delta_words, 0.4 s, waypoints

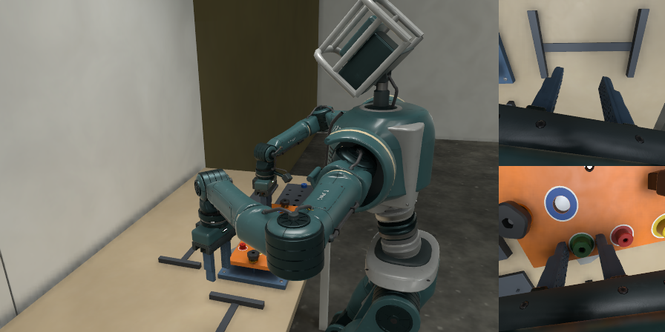R 39 631 1314, 0 100 -1, -34 -1 -94, 36. L -89 533 804, 0 100 1, -54 0 -84, 47. Base. Camera 699, -1 34 94, 100 4 0

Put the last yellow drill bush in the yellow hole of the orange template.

R right 5 up 29 away 6 tipaway 0 close 3 L right 0 B500500500
